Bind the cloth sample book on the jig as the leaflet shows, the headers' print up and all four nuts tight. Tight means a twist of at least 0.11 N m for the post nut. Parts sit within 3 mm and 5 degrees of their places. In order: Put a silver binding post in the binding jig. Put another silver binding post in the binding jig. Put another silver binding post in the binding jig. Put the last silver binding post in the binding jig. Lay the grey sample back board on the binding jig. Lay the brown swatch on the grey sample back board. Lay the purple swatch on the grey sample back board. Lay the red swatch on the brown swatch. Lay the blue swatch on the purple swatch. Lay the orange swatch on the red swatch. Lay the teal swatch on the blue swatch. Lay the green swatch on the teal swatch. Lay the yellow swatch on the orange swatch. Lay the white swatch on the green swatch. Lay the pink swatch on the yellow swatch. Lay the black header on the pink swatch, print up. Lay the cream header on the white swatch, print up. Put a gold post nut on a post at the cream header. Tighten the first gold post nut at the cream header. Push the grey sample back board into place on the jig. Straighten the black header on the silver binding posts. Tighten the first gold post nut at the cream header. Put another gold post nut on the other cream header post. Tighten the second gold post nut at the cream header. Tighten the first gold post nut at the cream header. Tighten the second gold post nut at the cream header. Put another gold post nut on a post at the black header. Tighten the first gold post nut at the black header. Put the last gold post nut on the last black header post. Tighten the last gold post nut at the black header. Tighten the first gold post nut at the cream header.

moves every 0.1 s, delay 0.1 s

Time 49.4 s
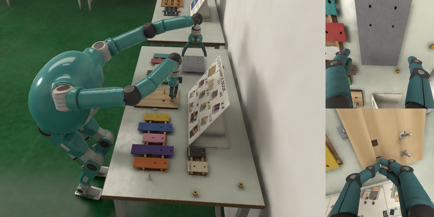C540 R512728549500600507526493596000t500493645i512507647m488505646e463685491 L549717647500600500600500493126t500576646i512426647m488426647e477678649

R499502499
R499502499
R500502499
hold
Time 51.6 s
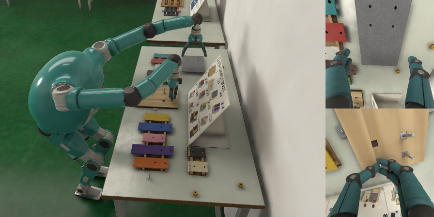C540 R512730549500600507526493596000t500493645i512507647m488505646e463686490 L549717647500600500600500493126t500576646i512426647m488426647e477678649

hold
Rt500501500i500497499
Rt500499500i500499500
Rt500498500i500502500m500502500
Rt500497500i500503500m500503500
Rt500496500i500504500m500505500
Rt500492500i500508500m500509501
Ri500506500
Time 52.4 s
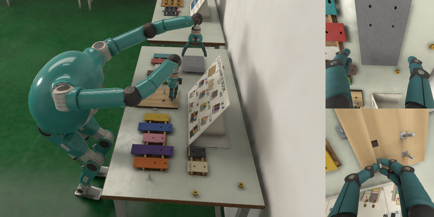C540 R512730549500600507526493596002t500490646i512510647m488507646e463686490 L549717647500600500600500493126t500576646i512426647m488426647e477678649

Rm500506501
hold
hold
Rm500501500
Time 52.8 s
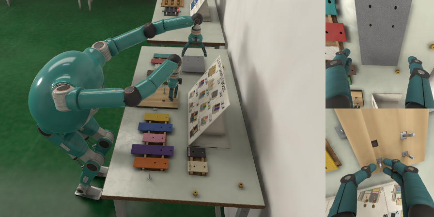C540 R512730549500600507526493596016t500483645i512516647m488515647e463686490 L549717647500600500600500493126t500576646i512426647m488426647e477678649

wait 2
R500490499
R500480499e498486503
R500476499
R499478497t500499500m500501500
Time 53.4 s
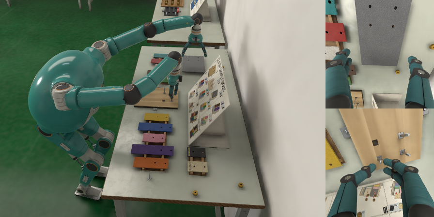C540 R512724549500600507526493596016t500483645i512516647m488516647e462683491 L549716647500600500600500493126t500576646i512426647m488426647e476677649

R496487482499502501500
R493492465498504500500i500501500
R491497457499504500500m500501500
R490498456499504500500t500499500i500502500m500501500e489499461
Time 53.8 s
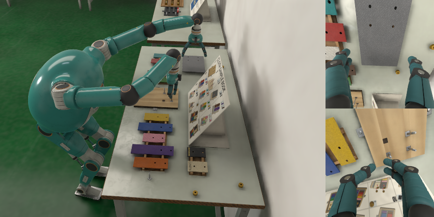C540 R509719539500600505530495595017t500482646i512516647m488517647e461680485 L549717647500600500600500493126t500576646i512426647m488426647e476677649

R490498457499504501500e487498463
R491497457499505501500t500499500m500501500e486498466
R491497458498505500500t500499500
R491499459498504500500t500499500i500501500m500502500
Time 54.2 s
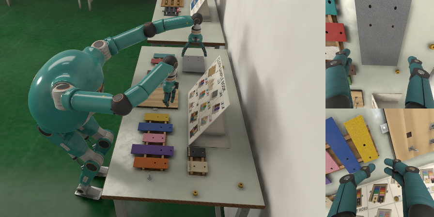C540 R505718519500600504537496593019t500481646i512518647m488517647e455679468 L549716647500600500600500493126t500576646i512426647m488426647e476677649

R492498459499504500500t500499500m500501500
R492498458499505501500t500499500i500501500m500501500
R491499457498505501500t500499500m500501500
R491499456498504500500t500499500i500501500
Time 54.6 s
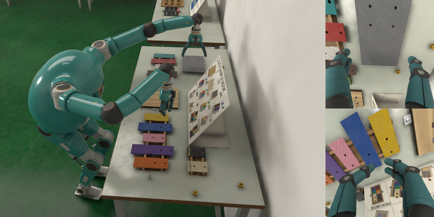C540 R501717501500600502543498590021t500480646i512519647m488519647e447680455 L549717647500600500600500493126t500576646i512426647m488426647e476677649

R492499456499504500500t500499500m500501500e478497476
R493499458499505501500
R495499467499504501500
R495501473499503500500
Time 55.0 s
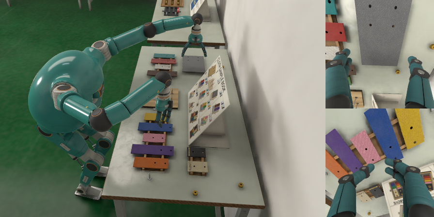C540 R498717482500600500549500587023t500479646i512519647m488520647e438680444 L549716647500600500600500493126t500576646i512426647m488426647e476677649

R493503468500504500500
R491504460500505500500
R491505455500505500500
R491505455500505500500e477499484
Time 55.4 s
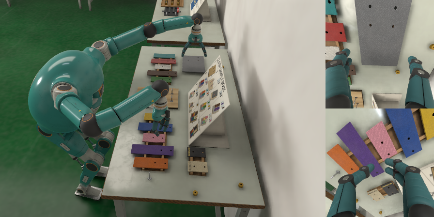C540 R494718467500600500554500584023t500479646i512520647m488520647e430681438 L549716647500600500600500493126t500576646i512426647m488426647e476677649

R491504455500505500500
R491505454499505500500
R491506453499506500500
R491504453500506500500
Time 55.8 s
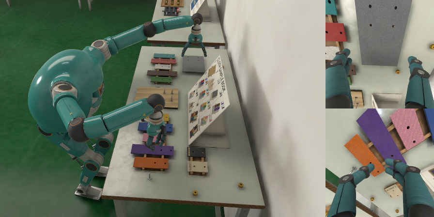C540 R490720446500600500561500579023t500479646i512520647m488520647e421681431 L549717647500600500600500493126t500576646i512426647m488426647e476676649

R490504453500505500500
R490504454499505500500
R492503463499504500500
R495503474500503500500
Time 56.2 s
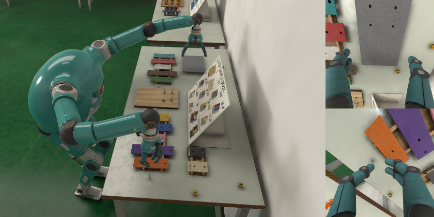C540 R486722426500600500567500574023t500479646i512520647m488520647e414682428 L549716647500600500600500493126t500576646i512426647m488426647e476676649

R498501486
hold
hold
hold
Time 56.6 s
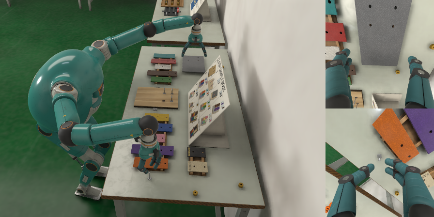C540 R485722421500600500568500573023t500479646i512520647m488520647e412682427 L549717647500600500600500493126t500576646i512426647m488426647e476676649

hold
R501503500t500502499i500497499m500498499
R501506499t500504499i500496499m500496499
R501507499t500501500i500499500m500499500
R501507499t500503499i500498499m500498499
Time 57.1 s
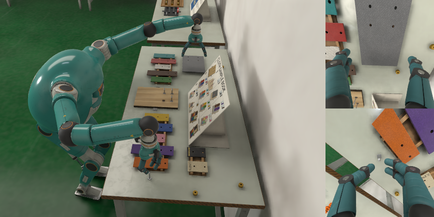C540 R485724421500600500568500573020t500481645i512518646m488518646e412682427 L549717647500600500600500493126t500576646i512426647m488426647e476676649

R501506499t500502500i500498500m500498500
R500505499t500501500i500499500m500499500
R500507500t500502500i500498500m500498500
R500509500t500501501m500498501e498498500
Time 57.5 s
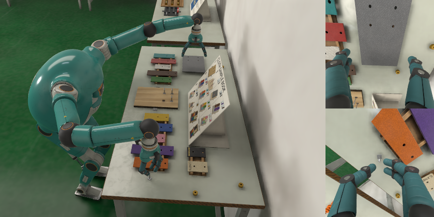C540 R485726420500600500568500573016t500483645i512516646m488516646e412683427 L549717647500600500600500493126t500576646i512426647m488426647e476676649

R500511500t500501500m500499500e498498500
R500509500m500499500e499502499
R500507499t500503499i500498500m500498499
R501507499t500499500i500501500m500501500
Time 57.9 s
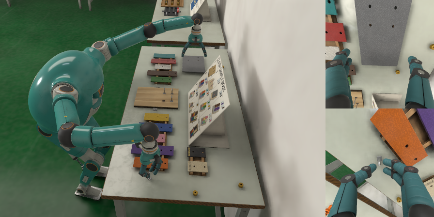C540 R486731420500600500568500573013t500484645i512515646m488515646e412683427 L549716647500600500600500493126t500576646i512426647m488426647e476677649

Rt500502500i500499500m500498500
R500501500t500499501i500501501m500500501
hold
hold
hold
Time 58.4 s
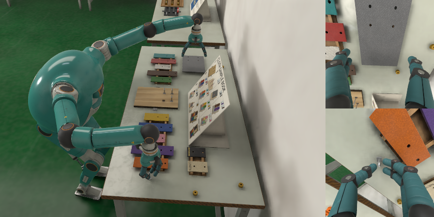C540 R486732420500600500568500573013t500484645i512515647m488514647e412684427 L549717647500600500600500493126t500576646i512426647m488426647e476677649

R499500500
R498499501
hold
hold
hold
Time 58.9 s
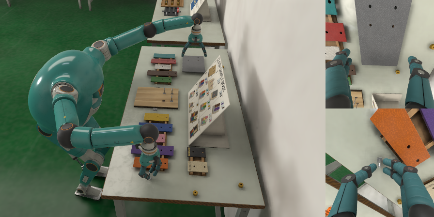C540 R485732420500600500568500573013t500484646i512515647m488514647e411684427 L549717647500600500600500493126t500576646i512426647m488426647e476677649

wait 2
Rt500505500i500494500m500494500
hold
Rt500505500i500494500m500494500
Rt500505500i500493499m500494499
Rt500505500m500495500
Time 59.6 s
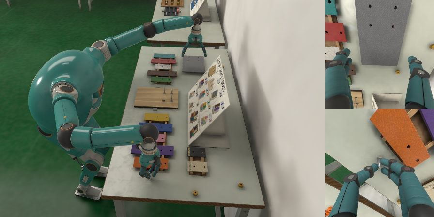C540 R485732420500600500568500573002t500489646i512509647m488509647e411684427 L549717647500600500600500493126t500576646i512426647m488426647e476677649

Rt500501499i500498499m500499499
Rt500503498i500497499m500498499
Rt500503498i500497498m500498498
Rt500504498i500496498m500497499
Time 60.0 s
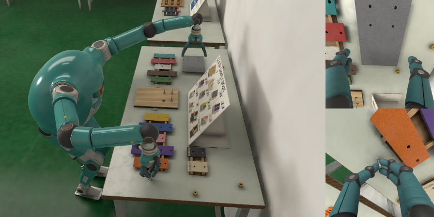C540 R485732420500600500568500573000t500491645i512507647m488505646e411684427 L549717647500600500600500493126t500576646i512426647m488426647e476677649

Rt500503499
Rm500499500
hold
hold
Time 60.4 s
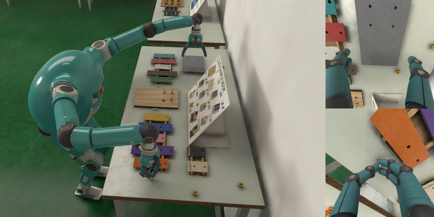C540 R485732420500600500568500573000t500492645i512507646m488503645e411684427 L549717647500600500600500493126t500576646i512426647m488426647e476677649

hold
R500497500
R500494500
R500493500
R500491500
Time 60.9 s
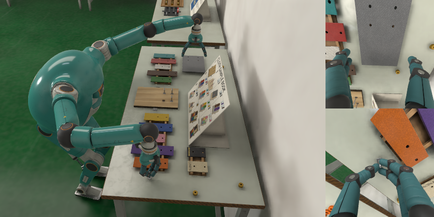C540 R485731420500600500568500573000t500492645i512507646m488503646e411683427 L549717647500600500600500493126t500576646i512426647m488426647e476677649

R501481502
R501473507
R503480520500498500500
R504492534500496500500
